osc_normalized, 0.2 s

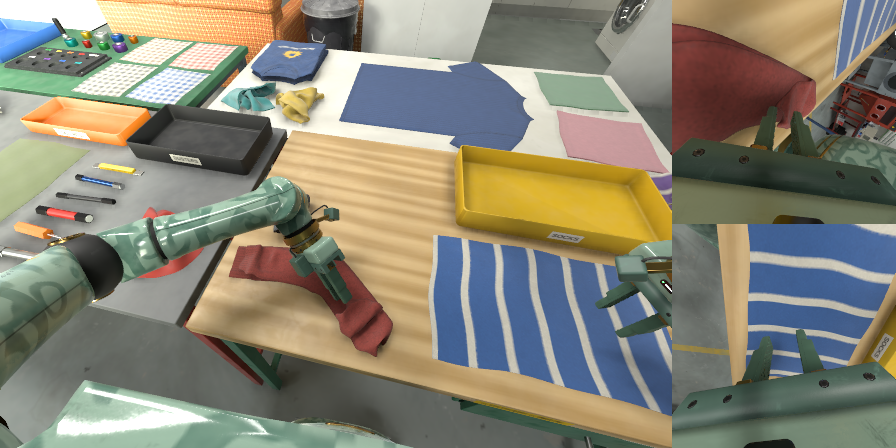R 353 -375 982, 0 0 -100, 95 31 0, 33. L 360 44 886, -41 -58 -71, -40 -58 71, 20. Base. Head 10 52. Camera 127 13 1405, 61 11 -79, 17 -99 0

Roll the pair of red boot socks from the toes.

[0.000, 0.000, 0.000, 0.000, 0.000, 0.000, 0.40, 0.047, 0.071, 0.035, 0.000, 0.000, 0.000, 0.63, 0.000, 0.000, 0.000, 0.000, 0.000]
